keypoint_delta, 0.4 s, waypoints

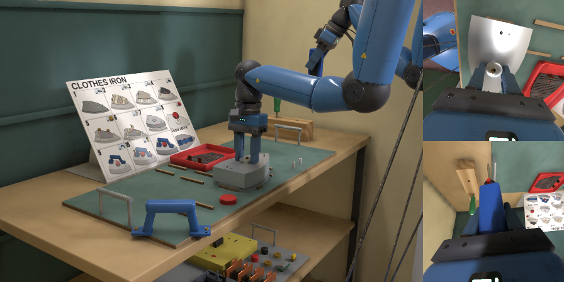R 341 138 1528, -45 86 22, -44 0 -90, 46. L 98 354 1164, 0 100 0, -80 0 60, 37. Base. Camera 427, 0 26 97, 100 -1 0

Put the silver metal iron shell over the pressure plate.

R500499499496500492505500510 L501503501530500479472500523 B500500500
